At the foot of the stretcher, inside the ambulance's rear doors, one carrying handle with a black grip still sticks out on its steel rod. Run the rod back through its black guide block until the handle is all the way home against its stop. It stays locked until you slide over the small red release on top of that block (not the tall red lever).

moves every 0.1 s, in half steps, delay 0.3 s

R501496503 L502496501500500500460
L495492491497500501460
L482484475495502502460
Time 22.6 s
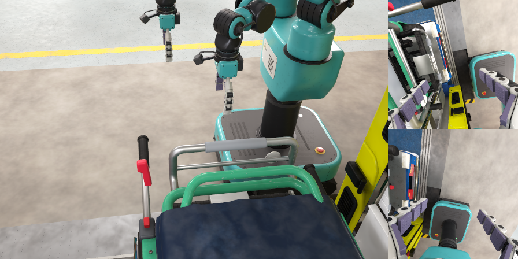C541 R478675565500600500486500599116e548554613 L526673487500600500485500599116e581542534

L464476451492504503460
R502498501 L446468426490506502468
L434464408488506504500
L428464401486506503500
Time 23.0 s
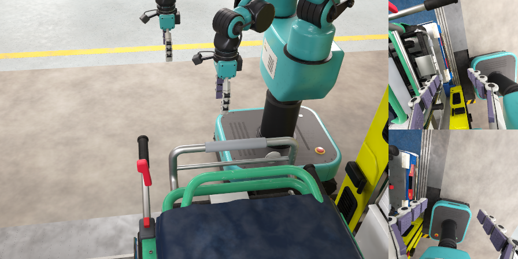C541 R478675565500600500486500599116e548554613 L525672485499600498486501599068e581542534

L425466398486506503500
L426470396486506503500
L424474395485506505500
L424478395487506505500
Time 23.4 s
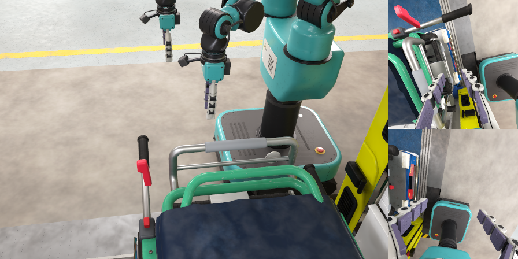C541 R479675565500600500486500599116e548554612 L514667469498600492489507599044e578544530

L424484395487506505500
L425490393485506505500
L425498393485506505500
L425506393485506505500
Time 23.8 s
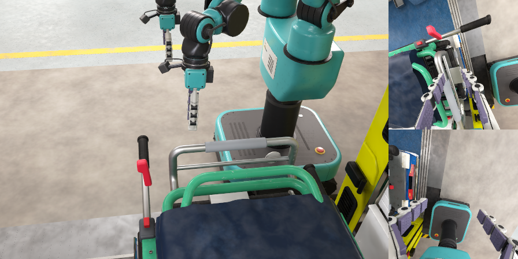C541 R479675565500600500486500599116e548554613 L501663451496599485493514599044e571549523

L426518396485506505500
L428532397485506505500
L433550405485506505500
L439566412485506505500
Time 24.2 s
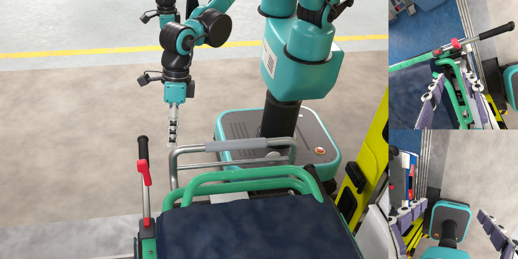C541 R479675565500600500486500599116e548554613 L489663433494597479496521598044e563558515

L451580426485506505500
L464588442485506505500
L475582461487504505500
L488564478490504504500
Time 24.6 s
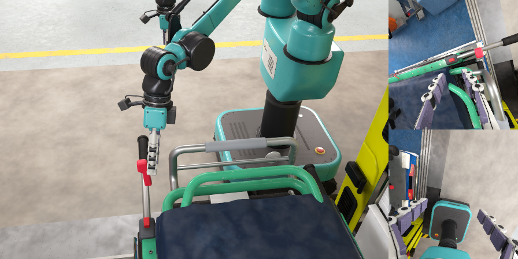C541 R479675565500600500486500599116e548554613 L478672416491595471499529596044e555572505

L494540489492504503500
L499518497
hold
hold
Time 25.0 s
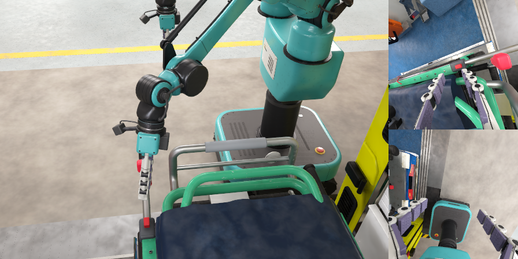C541 R479675565500600500486500599116e548554613 L474686409489593465500535594044e550584500

hold
hold
hold
L501494503
L503492503
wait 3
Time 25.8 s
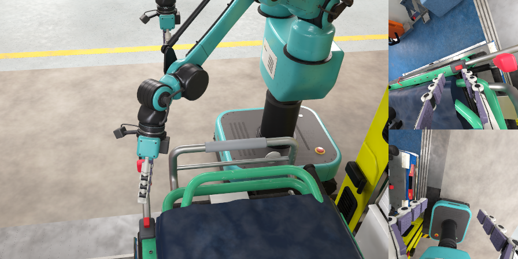C541 R479675565500600500486500599116e548554613 L473688409488593464501536593044e549585499

L501514498
L498534495
L498560490
L496576490
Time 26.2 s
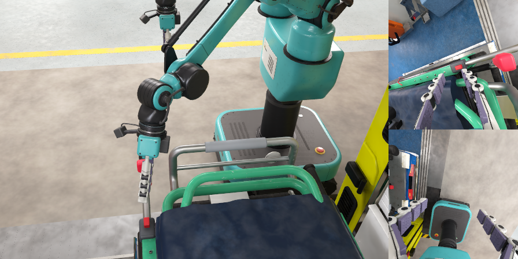C541 R479675565500600500486500599116e548554613 L474687409488593464501536593044e549585499

L496578490
L498570490
L499552493
L500534494
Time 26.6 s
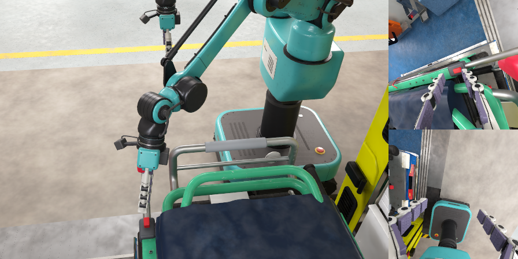C541 R479675565500600500486500599116e548554613 L473698407488593464501536593044e547591497

L500516494
L502504490
L504498484
L505496478
